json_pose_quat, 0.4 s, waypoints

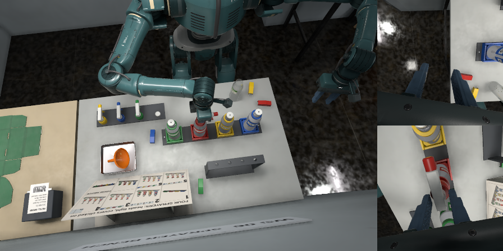R 425 -87 219, 0 0 -100, 100 0 0, 30. L 434 374 254, 14 -4 -99, -26 -97 0, 40. Base. Camera 749 -167 1021, -34 3 -94, 13 99 -1
{"right": {"position": [0.425, -0.087, 0.219], "rotation": [0.000, -0.706, -0.708, 0.002], "gripper": 0.030}, "left": {"position": [0.434, 0.374, 0.254], "rotation": [0.009, 0.989, -0.129, 0.070], "gripper": 0.040}, "base": [0.000, 0.000, 0.000]}

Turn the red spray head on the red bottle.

{"right": {"gripper": 0.023}}
